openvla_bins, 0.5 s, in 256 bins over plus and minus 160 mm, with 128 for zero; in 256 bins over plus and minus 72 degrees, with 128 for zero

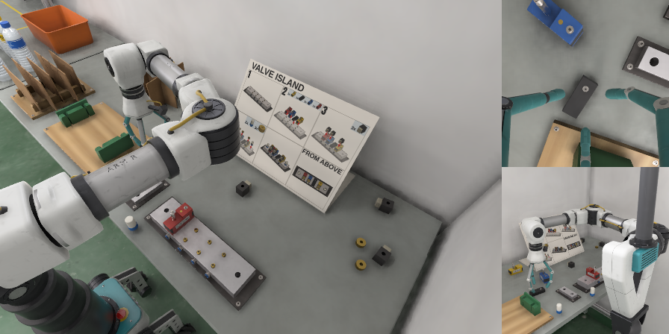R -320 -64 912, -3 66 75, -76 47 -44, 70, tips 0 -41 199, 35 21 199, -35 21 199. Base. Camera 696, 2 -66 -75

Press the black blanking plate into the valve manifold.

128 134 136 128 128 128 102 128 128 128 128 128 128 128 128 128 128 128 128
